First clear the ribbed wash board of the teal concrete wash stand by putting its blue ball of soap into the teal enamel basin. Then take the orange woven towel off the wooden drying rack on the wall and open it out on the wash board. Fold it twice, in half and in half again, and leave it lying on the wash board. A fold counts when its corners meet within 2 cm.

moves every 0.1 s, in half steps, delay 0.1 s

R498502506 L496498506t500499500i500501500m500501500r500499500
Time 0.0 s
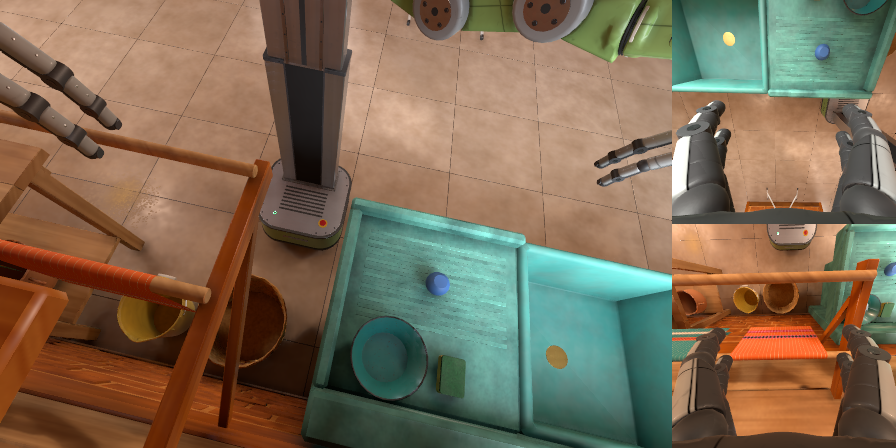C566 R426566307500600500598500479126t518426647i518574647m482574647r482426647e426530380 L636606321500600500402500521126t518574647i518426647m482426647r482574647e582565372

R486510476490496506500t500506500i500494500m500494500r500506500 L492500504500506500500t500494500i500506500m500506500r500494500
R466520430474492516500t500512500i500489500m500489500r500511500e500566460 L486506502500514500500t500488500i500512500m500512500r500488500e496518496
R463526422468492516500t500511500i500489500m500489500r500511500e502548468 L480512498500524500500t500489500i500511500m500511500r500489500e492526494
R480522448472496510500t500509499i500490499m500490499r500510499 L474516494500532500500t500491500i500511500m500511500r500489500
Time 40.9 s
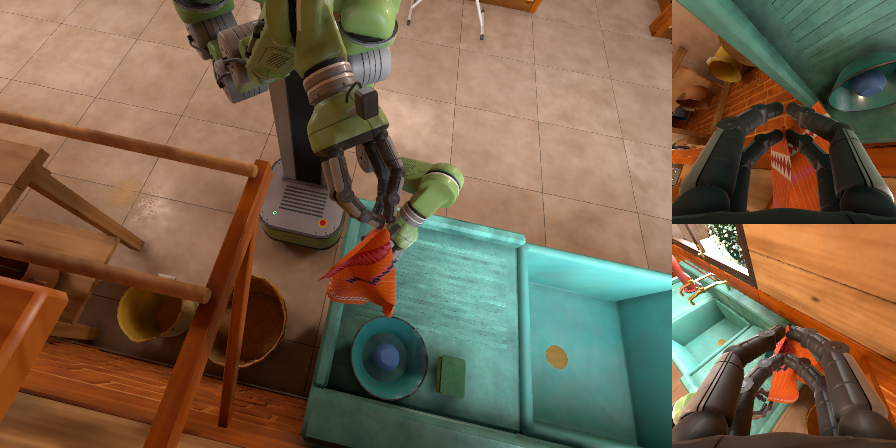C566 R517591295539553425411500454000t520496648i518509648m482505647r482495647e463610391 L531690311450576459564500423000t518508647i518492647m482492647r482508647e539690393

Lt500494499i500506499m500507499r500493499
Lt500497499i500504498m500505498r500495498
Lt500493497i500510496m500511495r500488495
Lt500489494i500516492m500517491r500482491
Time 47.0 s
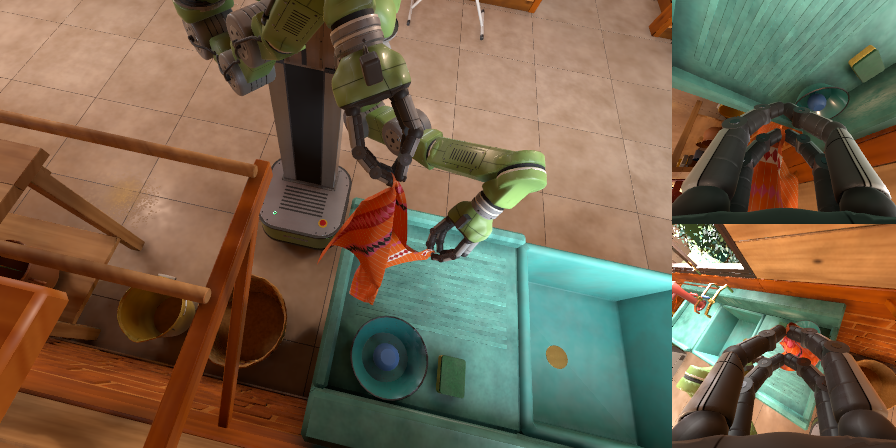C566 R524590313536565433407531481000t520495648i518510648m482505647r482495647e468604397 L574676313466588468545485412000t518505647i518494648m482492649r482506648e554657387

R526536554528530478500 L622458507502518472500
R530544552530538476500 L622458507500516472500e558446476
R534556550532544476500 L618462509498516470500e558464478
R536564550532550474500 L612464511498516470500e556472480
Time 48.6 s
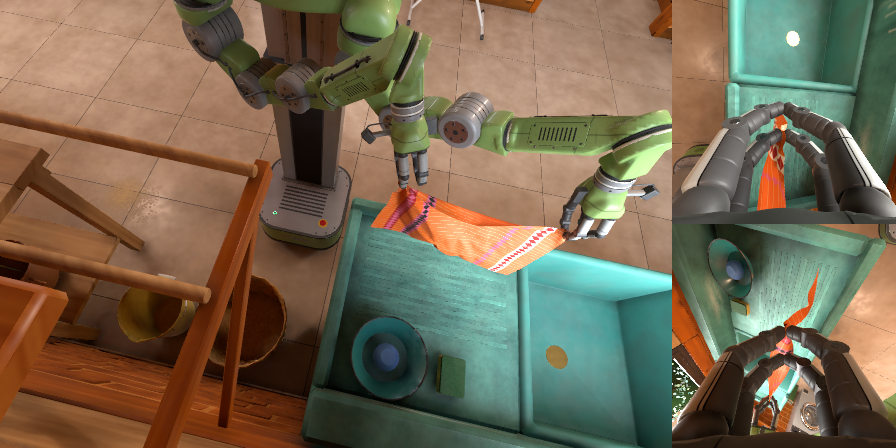C566 R549648343526589463504537593000t518496647i518509648m482505647r482495647e486642403 L644658319520594471483475405000t518505647i518494648m482492649r482506648e581639380

R504540512514520490500 L506500510500506488500
R504532510512516492500 L502498508500504492500
R502518506508510494500 L500498506500504494500
R500514504504506496500 L500498504
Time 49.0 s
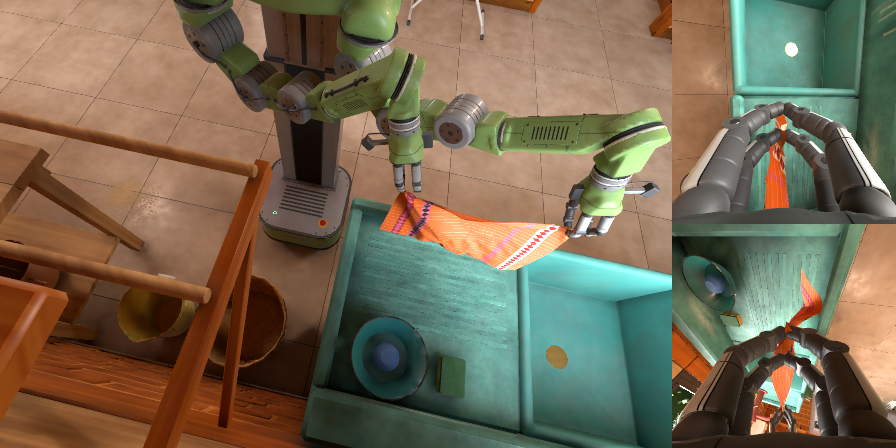C566 R550656345528591468521527594000t518497647i518509648m482505647r482495647e486649402 L647658321526592470477476406000t518505647i518494648m482492649r482506648e579641381

R498504504502504496500
L498498504
R496500502500500500500
R496498500
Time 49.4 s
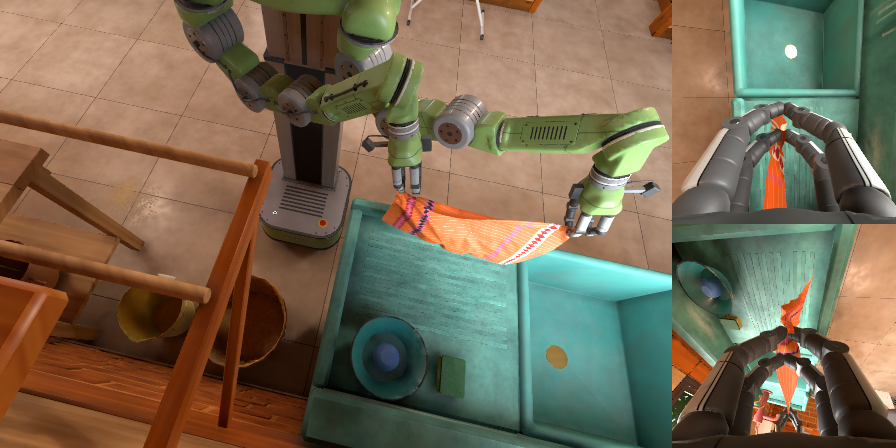C566 R551659346529591469525524594000t519498646i518509648m482505647r482495647e486651402 L647658321527591470475477406000t518505647i518494648m482492649r482506648e579642382

hold
hold
hold
L496498504
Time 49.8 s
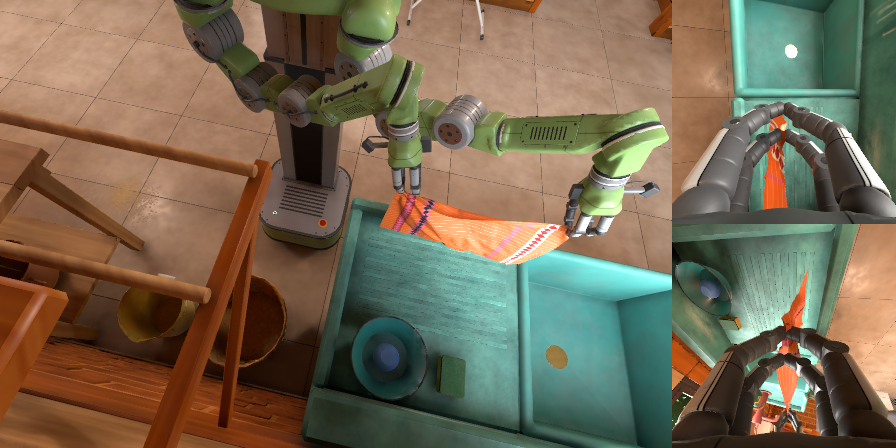C566 R551659345528591469525524594000t519497647i518508648m482505647r482495647e486651402 L647659321527591470475477406000t518505647i518494648m482492649r482506648e579642382

R498496504
R498496504
hold
hold
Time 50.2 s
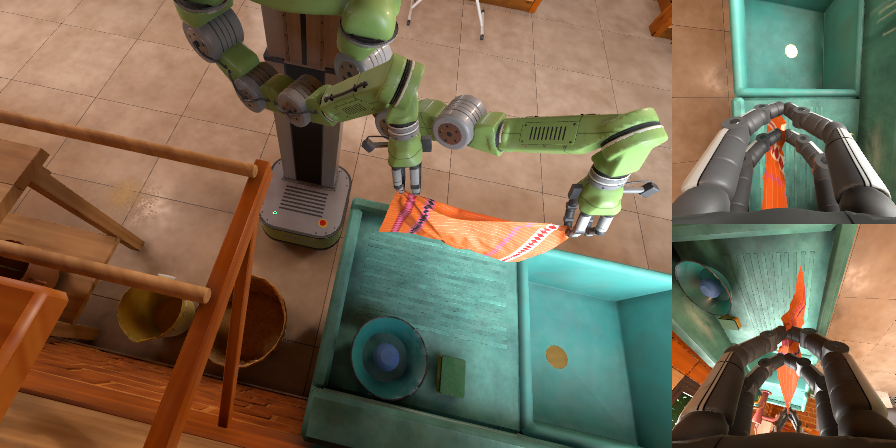C566 R551658345529591469525524594000t519497647i518508648m482505647r482495647e486651402 L647659321527591470475477406000t518505647i518494648m482492649r482506648e579642382

hold
hold
hold
hold
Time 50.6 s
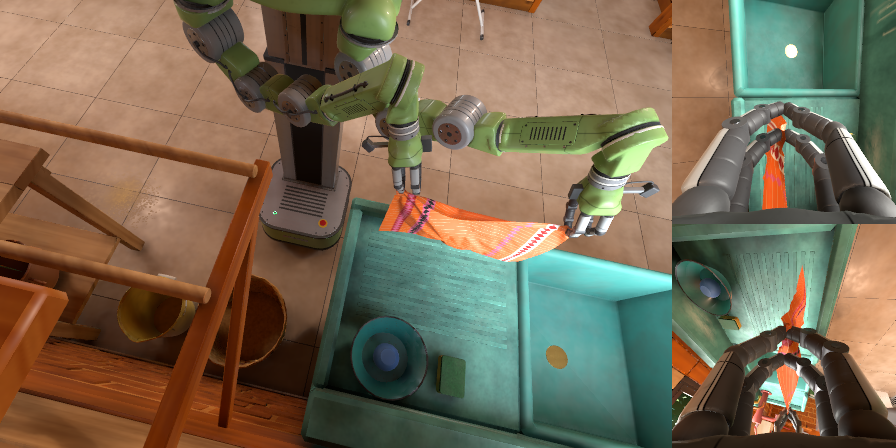C566 R551658345529591469525524594000t519497647i518508648m482505647r482495647e486651402 L647659321527591470475477406000t518505647i518494648m482492649r482506648e579642382

hold
hold
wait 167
R496508504 L496506506
R494518504 L494516508
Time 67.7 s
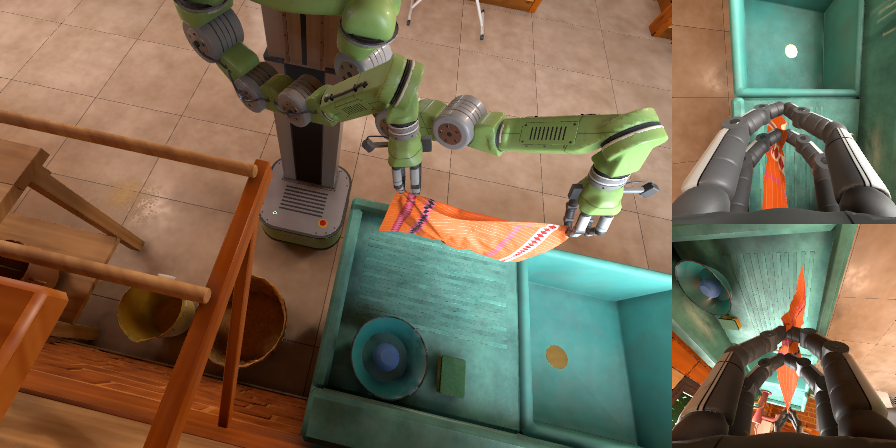C566 R551658345529591469525524594000t519497647i518508648m482505647r482495647e486651402 L647659321527591470475477406000t518505647i518494648m482492649r482506648e579642382

R492536506 L494534512
R490548504 L492546512
R486556496498500500500 L490552504
R484552480 L486548488498500498500
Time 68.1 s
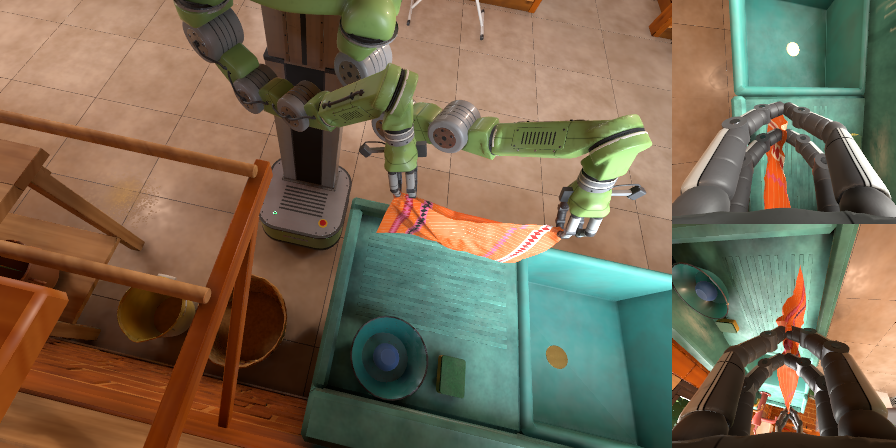C566 R550665346529591469525524594000t518497647i518508648m482505647r482495647e485658402 L646665323527591470475476406000t518505647i518494648m482492649r482506648e578649383

R482542458496502500500 L484540462
R482530436492502498500 L482532440496500496500
R479530424490500498500 L479530424494500496500
R479532422490500498500 L479532420492500494500
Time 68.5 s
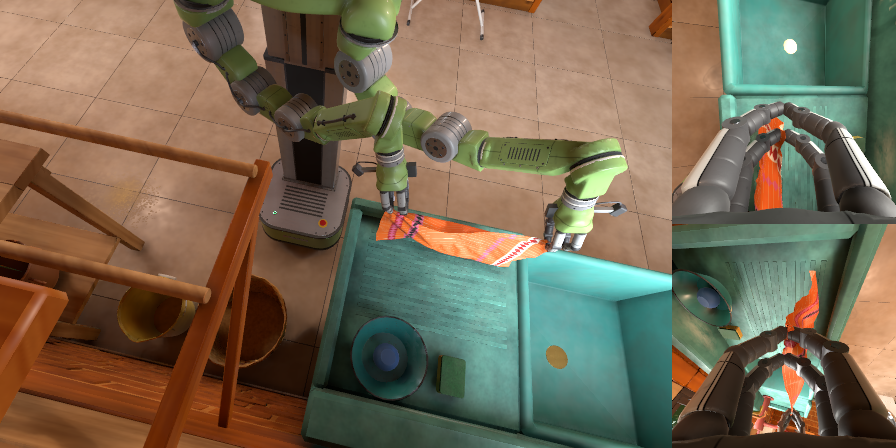C566 R546674337529590466526527593000t518497647i518508648m482505647r482495647e482665399 L643674315529591469475476406000t518505647i518494648m482492649r482506648e576656380

R479538424488502498500 L479536422492502494500
R481542426486502498500 L479544426492502494500
R482552430486502500500 L482550430490500494500
R482558434484502500500 L482558434490500494500
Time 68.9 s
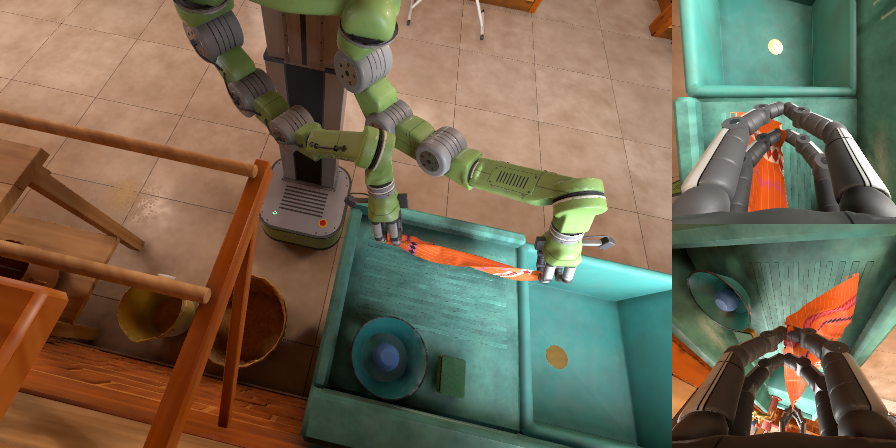C566 R543683320529587460526533590000t518498647i518508648m482505647r482495647e479669394 L639683298531588465474472408000t518505647i518494648m482492649r482506648e573660373

R484564438484502500500 L484564438490500494500
R486570444484504500500 L484566442488500492500
R486574448484504500500 L486570446488500492500
R488576454482502500500 L486574452488502494500
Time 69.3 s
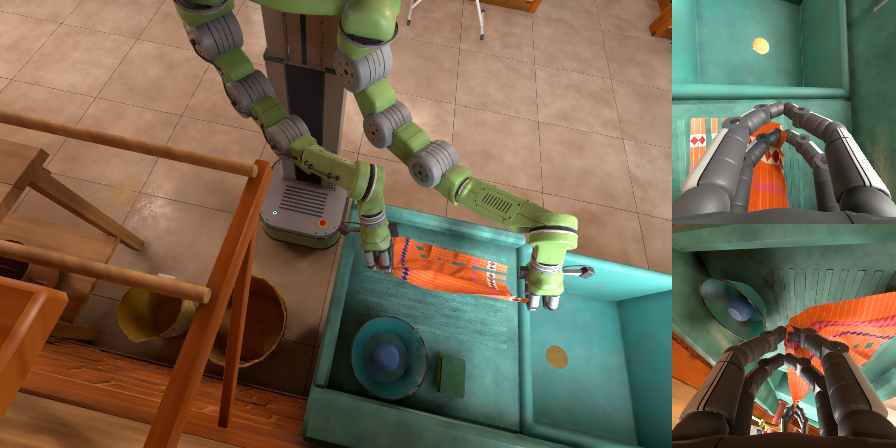C566 R539696306527583451528542586000t518497647i518508648m482505647r482495647e476675391 L636696284535584459473468409000t518505647i518494648m482492649r482506648e569667368

R488572458482502502500 L488572458490502494500
R490570464484504504500 L488568462490500494500
R492566468486504504500 L490564466490500494500
R492562472488502502500 L490560470490502496500
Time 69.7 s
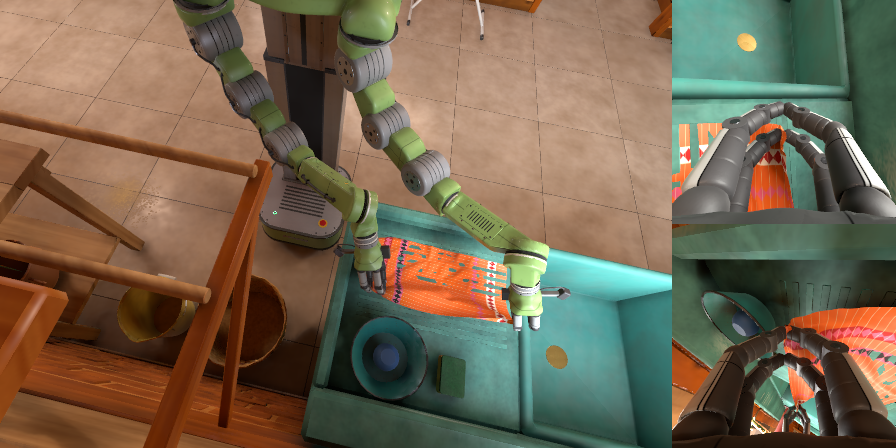C566 R537711296525577442529552581000t518497647i518508648m482505647r482495647e474681392 L634711274538580454471463412000t518505647i518494648m482492649r482506648e567674366

R492556474488502502500 L492556474492502496500
R492550478490502502500 L492550478494500496500
R494538484492502502500 L494536484494500496500
R496522490 L496522492
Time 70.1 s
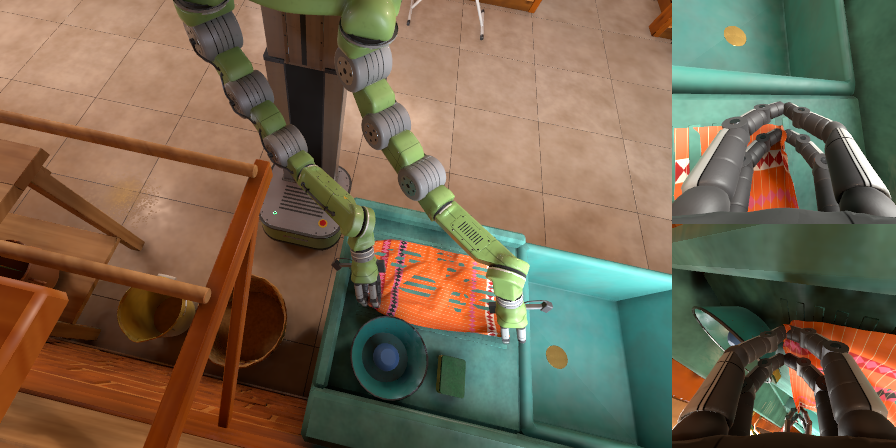C566 R536724290522573436529558576000t518497647i518508648m482505647r482495647e473683391 L632724268539577450470459414000t518505647i518494648m482492649r482506648e565677364

R498510498496500500500 L496510498
hold
hold
hold
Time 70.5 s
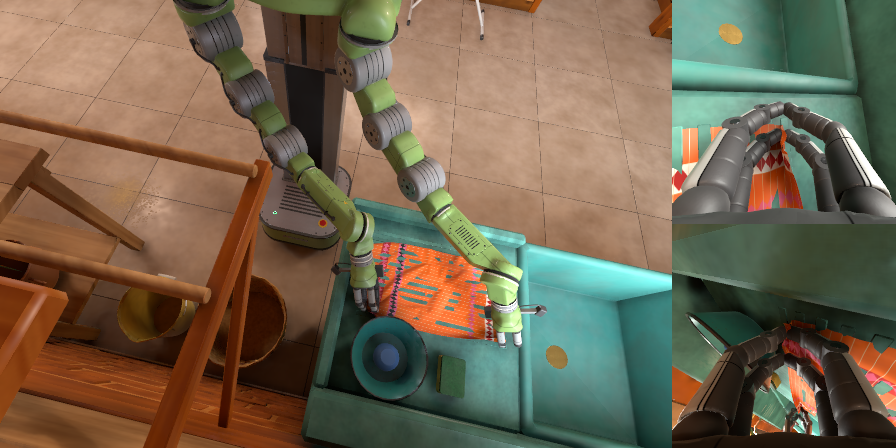C566 R536727288521572434529560575000t518497647i518508648m482505647r482495647e474682391 L632727266540576448469458415000t518505647i518494648m482492649r482506648e565677364

hold
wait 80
R498486508502500500500 L500486510
R500472514504500500500 L500472516502500502500
R502452522508498498500 L502450524506500504500
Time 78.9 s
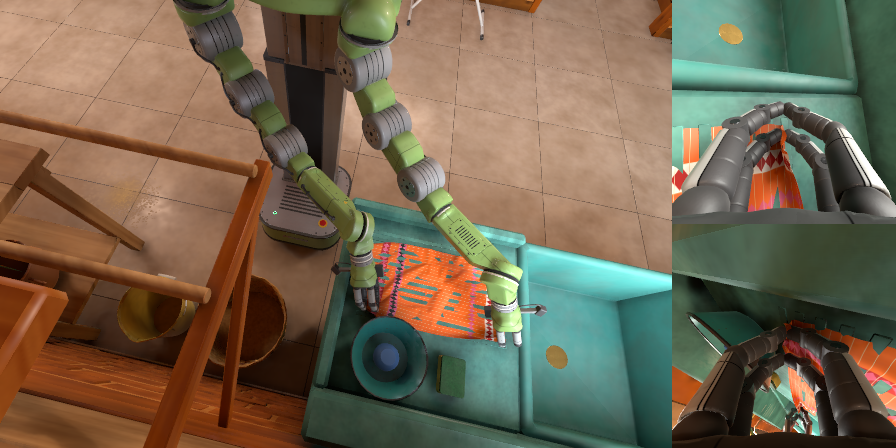C566 R536727289521572434529560575000t518497647i518508648m482505647r482495647e474683391 L632726266540576448469458415000t518505647i518494648m482492649r482506648e565677364

R504436532512498498500 L506434530510500506500
R506420538514498498500 L508420538510500506500
R508416542514496498500 L510414544510498506500
R508412548516496496500 L510412550510498506500
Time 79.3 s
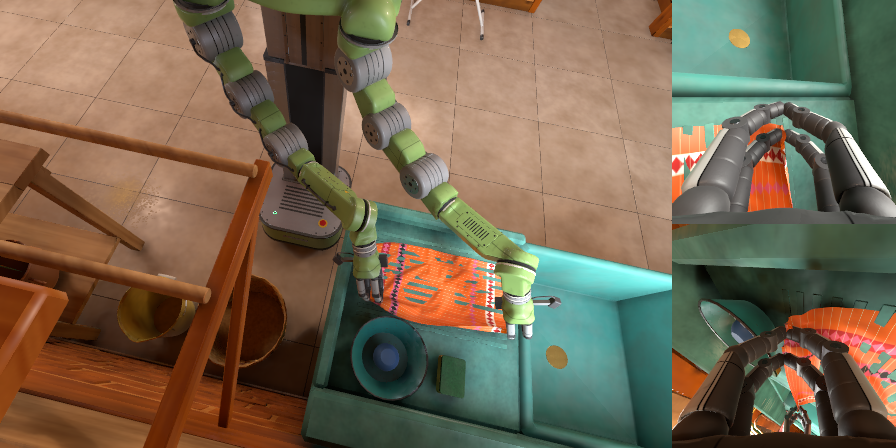C566 R537715294523576440529554579000t518497647i518508648m482505647r482495647e474681391 L634714272537580452470462413000t518505647i518494648m482492649r482506648e566674365

R508410552518496496500 L510410552512500506500
R510412556518496498500 L510412558512500506500
R512416560518496500500 L512414560512500506500
R514418566518498500500 L514422568512498506500
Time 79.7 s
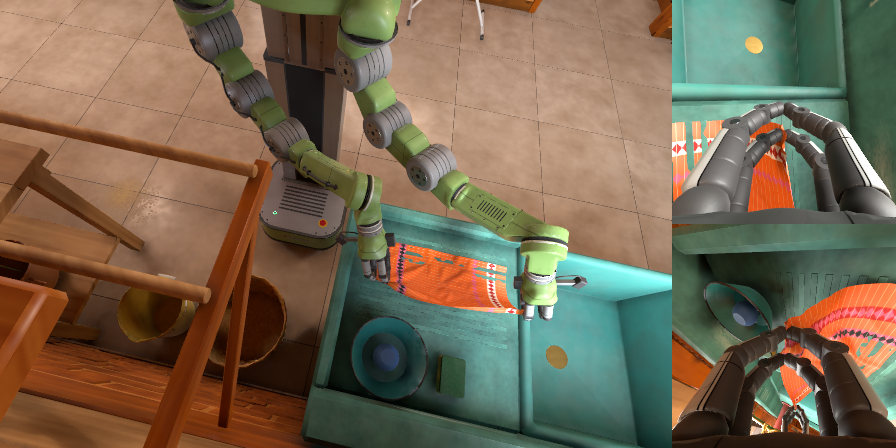C566 R539697304527582449528544585000t518498647i518508648m482505647r482495647e476675391 L636697282535584458472467410000t518505647i518494648m482492649r482506648e569667367

R515424572518498500500 L517424574512498506500
R515428578516498500500 L517428578512500506500
R515432580516498502500 L517430580512500506500
R515434580516498502500 L517432582512498508500
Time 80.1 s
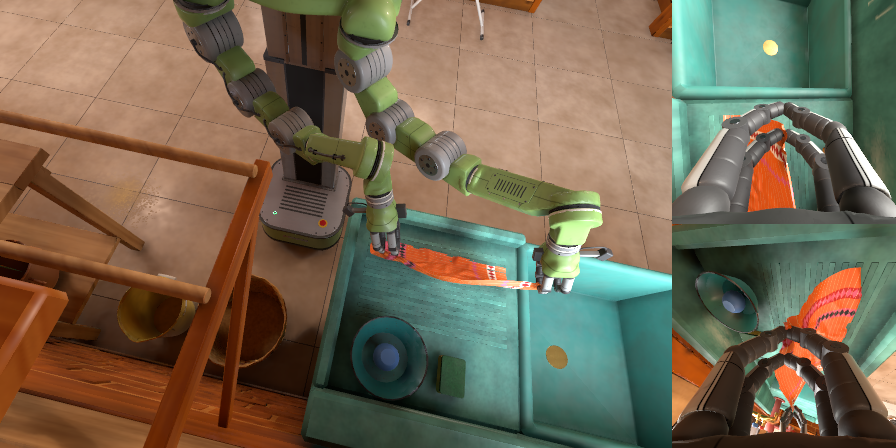C566 R542682319528587459527534590000t518498647i518508648m482505647r482495647e479667393 L639682296531588465474473408000t518505647i518494648m482492649r482506648e573659371

R517436580514498502500 L517436582512498508500
R517438582512498502500 L517438582512500506500
R515440582512498500500 L517442584510500504500
R515448582512498500500 L517448582510498504500
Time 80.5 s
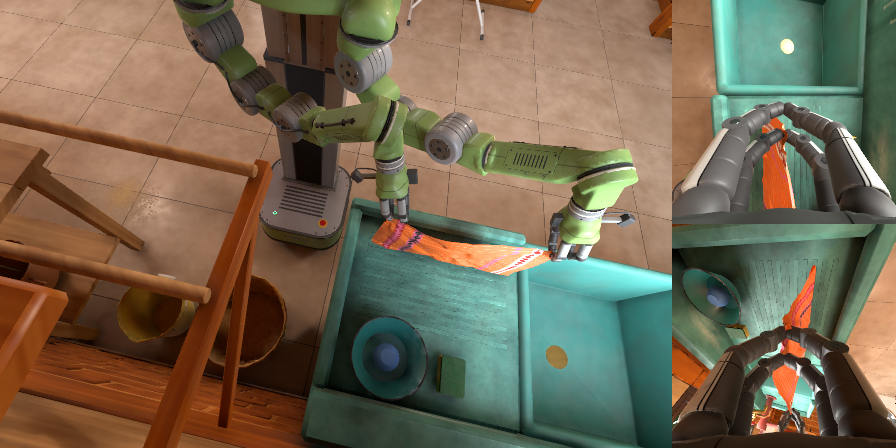C566 R546669335528590468525526593000t518497647i518508648m482505647r482495647e483659397 L643669313528592472475478406000t518505647i518494648m482492649r482506648e577649377

R515458580510498502500 L515458580510498506500
R515468576510498502500e506460534 L515464578510500504500e510474516
R515472574508498500500 L515472576510500504500
R512478570506500500500 L512480570508498504500
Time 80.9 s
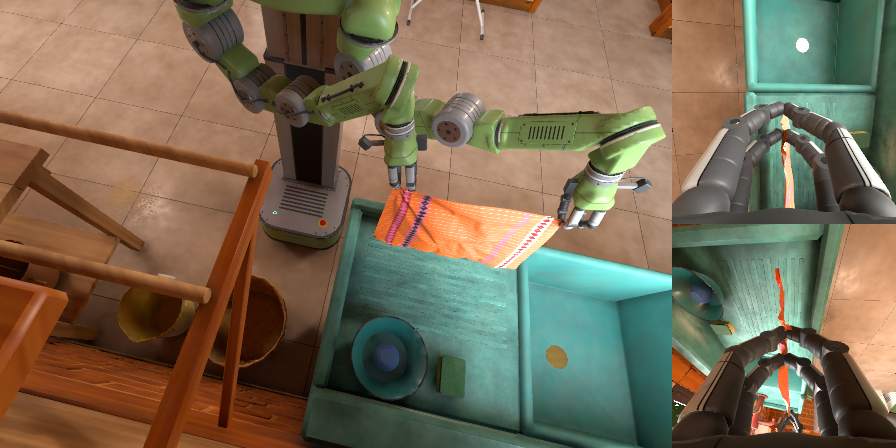C566 R550660351529592475524519595000t518498647i518508648m482505647r482495647e485651404 L647660329526594477476484404000t518505647i518494648m482492649r482506648e579642384

R510484564506500502500 L510484564506498502500
R508486558506498500500 L510486558506500502500
R506488550506498500500 L508488550506500502500
R506494544 L508492544
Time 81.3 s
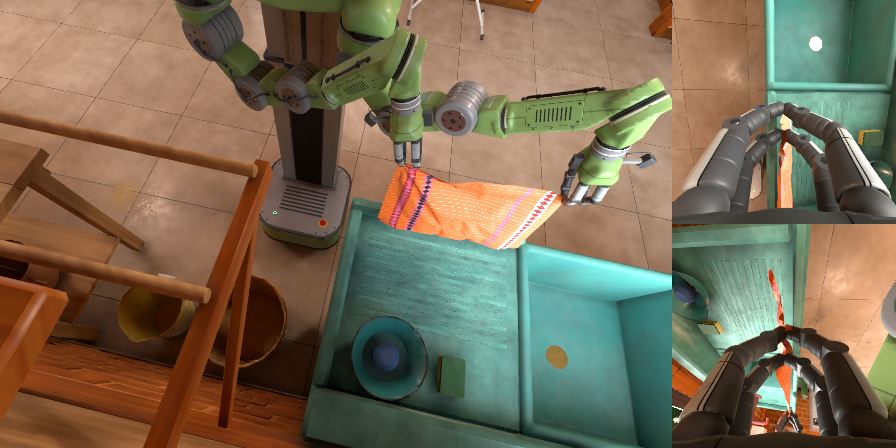C566 R553656364529593478524515596000t518498647i518508648m482505647r482495647e485648410 L650657342524595482477487403000t518505647i518494648m482492649r482506648e580638390

R506494536504500500500 L506494536504500500500
R504498532 L504498530
R502498524 L502496524502500500500
R500500518 L500498520
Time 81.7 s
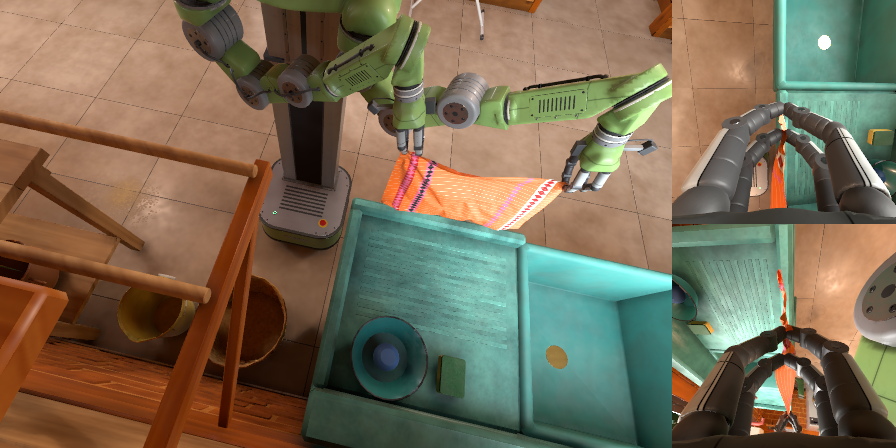C566 R554655371529594481523512596000t518498647i518508648m482505647r482495647e485647414 L652656349524596484477490403000t518505647i518494648m482492649r482506648e580637393

R500498512502500500500 L500496514
R498498508 L498498508
hold
hold
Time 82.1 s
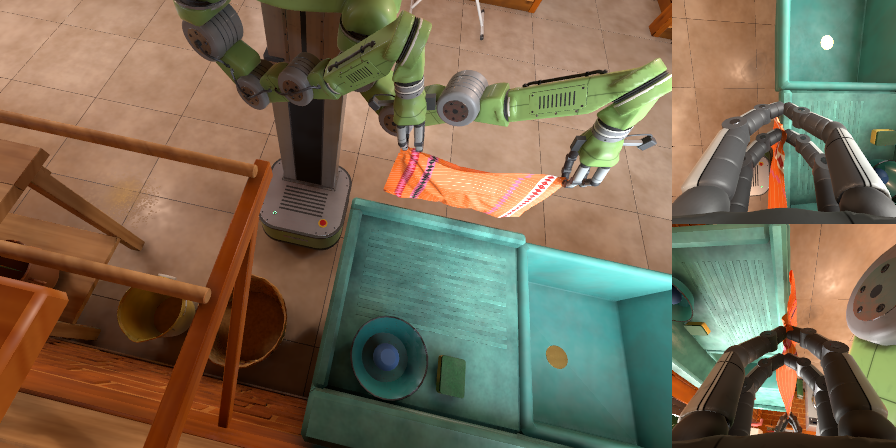C566 R555655374529594482523511597000t518498647i518508648m482505647r482495647e485646415 L652656352524596485477490403000t518505647i518494648m482492649r482506648e580637394

hold
hold
hold
hold
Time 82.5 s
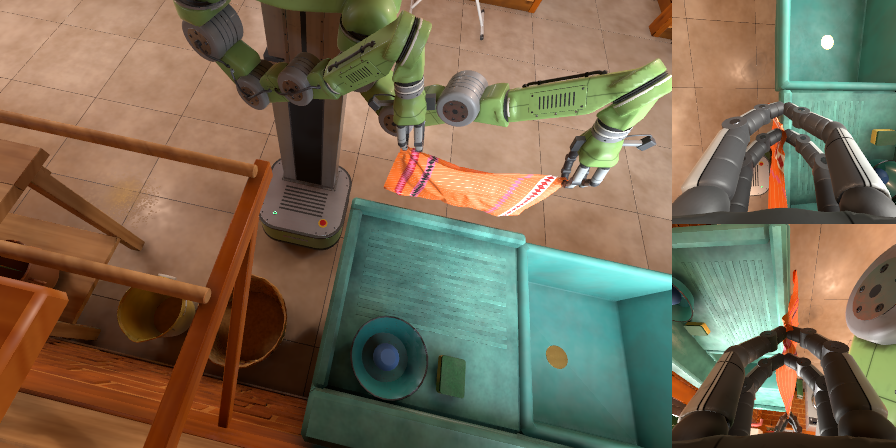C566 R555655374529594482523511597000t518498647i518508648m482505647r482495647e485646415 L652656352523596485477490403000t518505647i518494648m482492649r482506648e580637394

hold
hold
hold
hold
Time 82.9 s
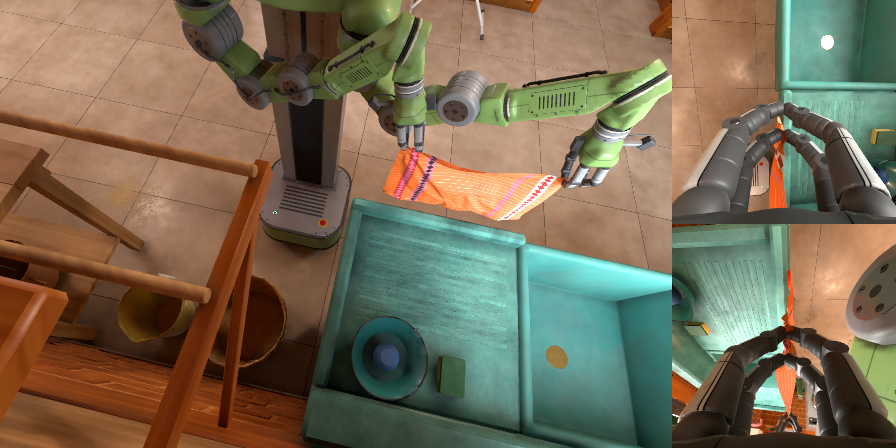C566 R555655374529594482523511597000t518498647i518508648m482505647r482495647e485646415 L652656352523596485477490403000t518505647i518494648m482492649r482506648e580637394

hold
hold
hold
hold
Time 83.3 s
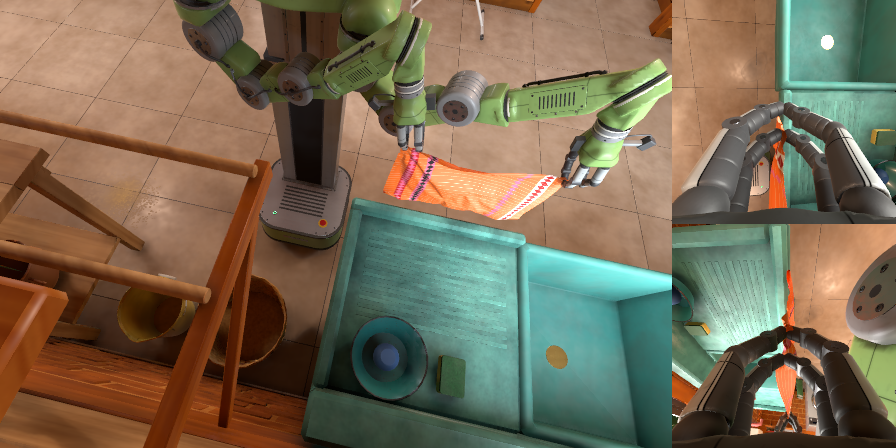C566 R555655374529594482523511597000t518498647i518508648m482505647r482495647e485646415 L652656352523596485477490403000t518505647i518494648m482492649r482506648e580637394

hold
hold
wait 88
R494498490496500500500 L494496488
R490498474494500498500e494498490 L490496470496500498500
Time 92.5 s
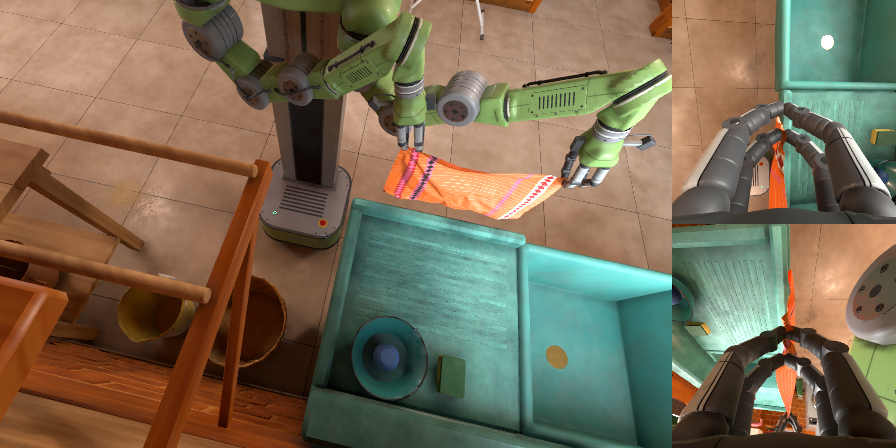C566 R555655374529594482523511597000t518498647i518508648m482505647r482495647e485646415 L652656352523596485477490403000t518505647i518494648m482492649r482506648e580637394

R484500448490500498500e490500482 L482496442490500494500e502506488
R478500430486502496500 L475496422486500492500
R475500416484502496500 L471494406486502490500
R475502412484502496500 L469494400484502490500
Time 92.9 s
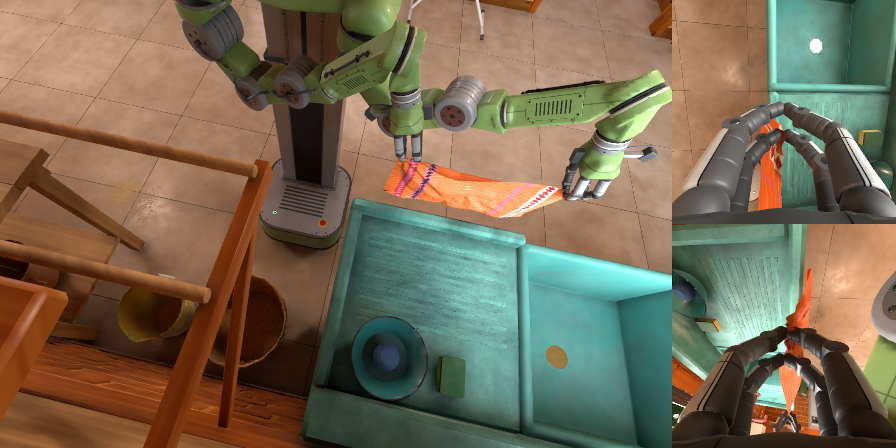C566 R552655364530592476524518596000t518498647i518508648m482505647r482495647e484647411 L649655341526594480477486404000t518505647i518494648m482492649r482506648e579638390

R475502412484502496500 L471494400482502492500
R475504414484502496500 L471498400482502492500
R475508416484502498500 L469498400482502490500
R475512418486504498500 L467498400480502490500
